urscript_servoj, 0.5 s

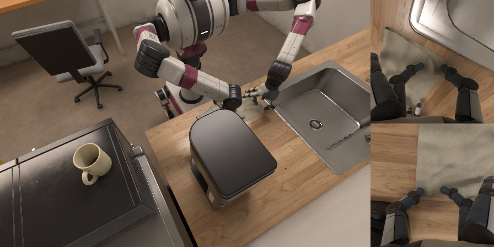R joints 119 18 50 90 -64 -60 -42, 560 -100 928, 0 0 -100, -17 99 0, 33, tips 0 -27 145, 23 101 130, 0 25 146, -23 103 129. L joints 119 25 51 96 112 62 80, 545 134 930, -1 0 -100, 93 37 -1, 33, tips 0 26 145, 23 -102 129, 0 -25 146, -23 -103 129. Torso joints 210. Camera 886 -437 1723, -47 20 -86, 46 88 -5
servoj([2.0683, 0.3090, 0.8740, 1.5770, -1.1214, -1.0478, -0.7355]) # right
rq_move(187) # right
set_thumb([0.000, -0.027, 0.145]) # right
set_index([0.023, 0.101, 0.130]) # right
set_middle([0.000, 0.025, 0.146]) # right
set_ring([-0.023, 0.103, 0.129]) # right
servoj([2.0710, 0.4278, 0.8964, 1.6705, 1.9572, 1.0772, 1.3895]) # left
rq_move(187) # left
set_thumb([0.000, 0.026, 0.145]) # left
set_index([0.023, -0.102, 0.129]) # left
set_middle([0.000, -0.025, 0.146]) # left
set_ring([-0.023, -0.103, 0.129]) # left
set_torso([0.210])

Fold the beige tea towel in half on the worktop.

servoj([2.0628, 0.3022, 0.8731, 1.5750, -1.1215, -1.0421, -0.7323]) # right
rq_move(205) # right
set_thumb([0.000, -0.023, 0.145]) # right
set_index([0.023, 0.103, 0.129]) # right
set_middle([0.000, 0.020, 0.146]) # right
servoj([2.0717, 0.4284, 0.8972, 1.6686, 1.9583, 1.0780, 1.3871]) # left
rq_move(207) # left
set_thumb([0.000, 0.020, 0.145]) # left
set_middle([0.000, -0.020, 0.146]) # left
